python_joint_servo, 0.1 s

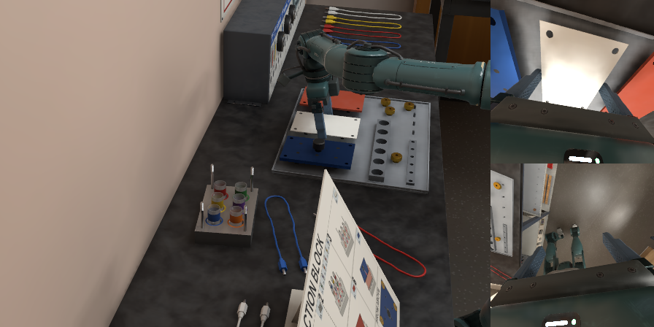R joints 106 40 -69 106 -68 116 -107, 382 -165 327, 0 0 -100, 0 -100 0, 110. L joints 84 48 -98 58 104 -83 64, 539 382 29, -12 -17 -98, 83 -55 0, 110. Torso joints 407. Base. Camera -882 1143 889, 79 -31 -52, -35 -94 2
right.servo_j([1.855, 0.703, -1.207, 1.846, -1.178, 2.019, -1.867])
right.gripper.move(0.110)
left.servo_j([1.469, 0.839, -1.709, 1.006, 1.818, -1.446, 1.119])
left.gripper.move(0.110)
torso.move(0.407)
base.move(0.000, 0.000, 0.000)

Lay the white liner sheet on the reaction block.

left.servo_j([1.470, 0.847, -1.706, 1.018, 1.818, -1.439, 1.121])
left.gripper.move(0.098)
